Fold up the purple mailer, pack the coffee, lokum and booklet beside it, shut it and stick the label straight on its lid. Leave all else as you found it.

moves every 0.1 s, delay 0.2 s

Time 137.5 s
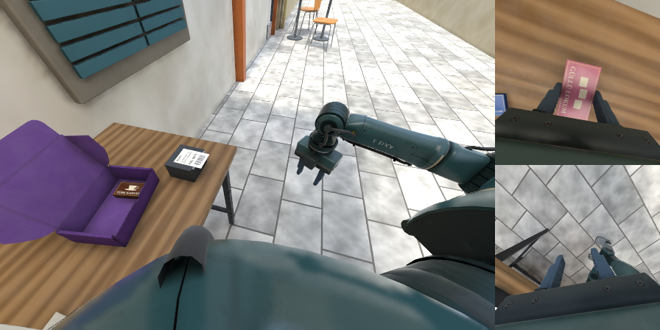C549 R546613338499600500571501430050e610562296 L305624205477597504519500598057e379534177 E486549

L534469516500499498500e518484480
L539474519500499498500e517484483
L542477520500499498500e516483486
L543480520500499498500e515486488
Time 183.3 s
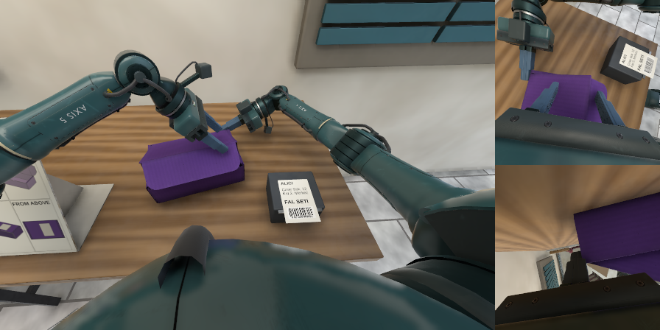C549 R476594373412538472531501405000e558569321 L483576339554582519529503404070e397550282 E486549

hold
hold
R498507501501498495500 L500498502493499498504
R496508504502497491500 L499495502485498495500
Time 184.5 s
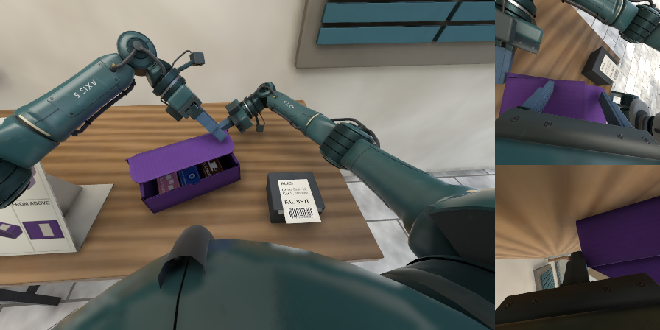C549 R468596371417547470534500406000e551566322 L481571339564575487531459414094e403550287 E486549

L494500492504500501500
R501500499 L498500497501500501500
hold
hold
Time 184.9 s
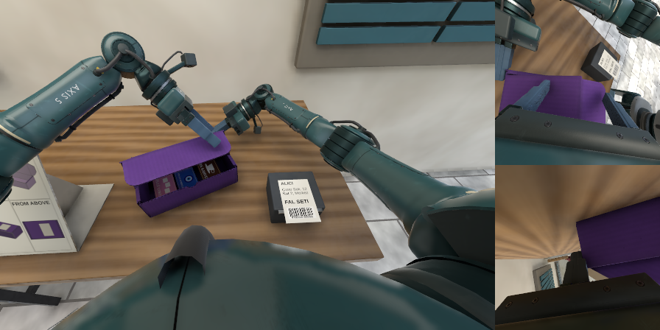C549 R467597369417547470534500406000e552567321 L479571336564577491532463413100e399550284 E486549

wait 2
L500501498501495500500
L500502497503491501500
L499502496504490502500
L499502497504492502494
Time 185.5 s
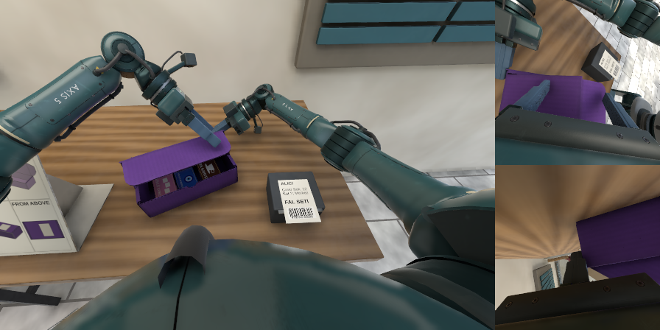C549 R467597369417546470534500406000e552567321 L479571335563577495536464414100e397550282 E486549

L499504498507495503500
L500507500509498505492
L499507501510500505500e495494497
L499506502510500505494e495494497
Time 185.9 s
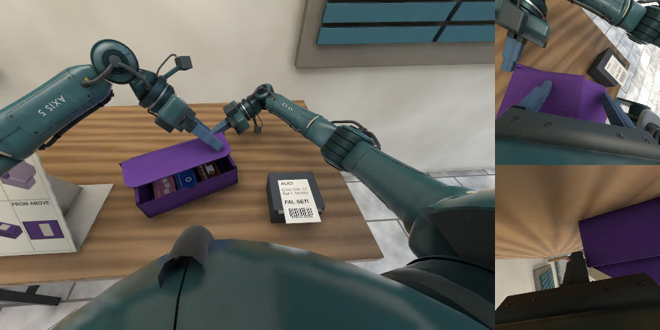C549 R467597369417546470534500406000e552567321 L478572334560579508546474415091e393550279 E486549

L499505502509500505500e497497498
L499504502508500504494
L498503502507500504500
L498503503507500504495
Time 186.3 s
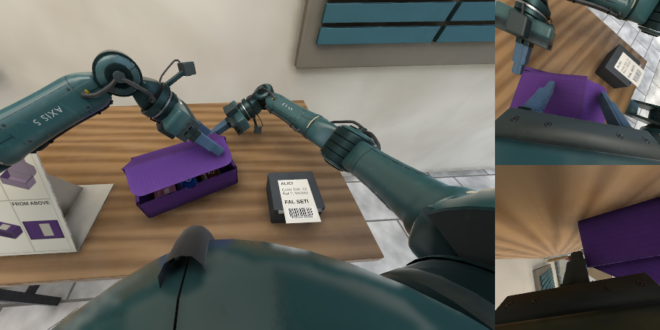C549 R467597369417547470534500406000e552567321 L478574335554582519547489412080e391549278 E486549

L499503503507500504500
L499503503506500503494
L499503503505500503500
L499503503505500503496
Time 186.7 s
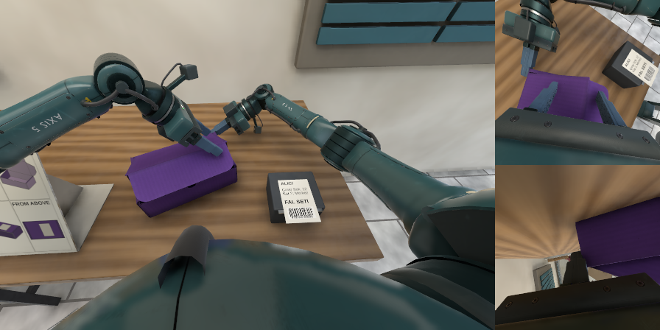C549 R467597369417546470534500406000e552567321 L478575336550582528547501412069e391548278 E486549

L499504503506500503500
L499506503507500503500
hold
L499502502502499501500
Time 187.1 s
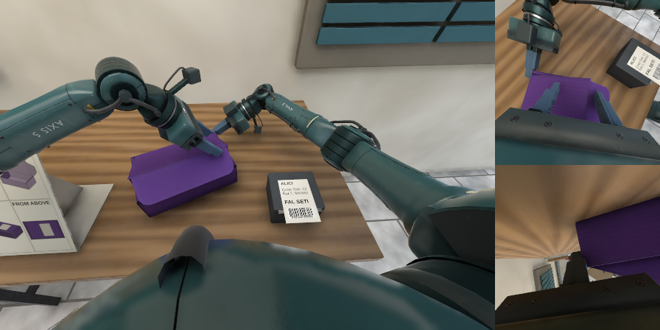C549 R467597370416547471533500406000e552567321 L477576336547582534547509412064e390548277 E486549

hold
hold
L497500502493500499503
L496498501486500498500
